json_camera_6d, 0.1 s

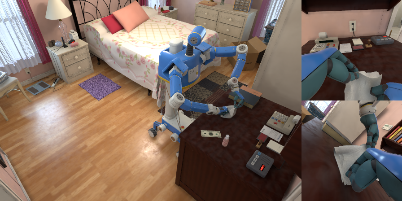R 658 128 1780, 44 60 67, 86 -50 -11, 0, tips 21 44 80, 19 39 120, 6 44 75. L 740 55 1722, -32 94 12, -84 -34 42, 0, tips 15 -36 125, 22 -49 125, 4 -50 125. Base. Camera 2121, -2 -75 -66
{"right": {"position": [0.658, 0.128, 1.780], "rotation": [-0.270, -0.626, 0.731, 0.856, -0.504, -0.114], "gripper": 0.000, "thumb": [0.021, 0.044, 0.080], "index": [0.019, 0.039, 0.120], "middle": [0.006, 0.044, 0.075]}, "left": {"position": [0.740, 0.055, 1.722], "rotation": [-0.440, -0.034, -0.897, -0.838, -0.343, 0.424], "gripper": 0.000, "thumb": [0.015, -0.036, 0.125], "index": [0.022, -0.049, 0.125], "middle": [0.004, -0.050, 0.125]}, "base": [0.000, 0.000, 0.000]}

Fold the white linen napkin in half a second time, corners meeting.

{"right": {"position": [0.658, 0.128, 1.780], "rotation": [-0.270, -0.626, 0.731, 0.857, -0.503, -0.114], "gripper": 0.000, "thumb": [0.022, 0.044, 0.081], "index": [0.019, 0.038, 0.119], "middle": [0.006, 0.044, 0.075]}, "left": {"position": [0.738, 0.054, 1.721], "rotation": [-0.441, -0.072, -0.895, -0.838, -0.325, 0.439], "gripper": 0.000, "thumb": [0.016, -0.054, 0.118], "index": [0.019, -0.037, 0.120], "middle": [0.005, -0.046, 0.122]}, "base": [0.000, 0.000, 0.000]}
